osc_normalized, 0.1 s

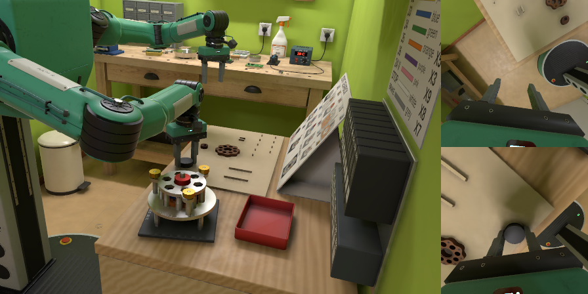R 486 50 22, 0 0 -100, -71 -71 0, 43. L 470 429 184, 0 0 -100, -70 -71 0, 60. Camera 766 -878 503, -17 90 -41, 98 21 6

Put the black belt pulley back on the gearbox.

[0.002, -0.003, 0.079, 0.000, 0.000, 0.000, 0.36, 0.000, 0.000, 0.000, 0.000, 0.000, 0.000, -0.10]
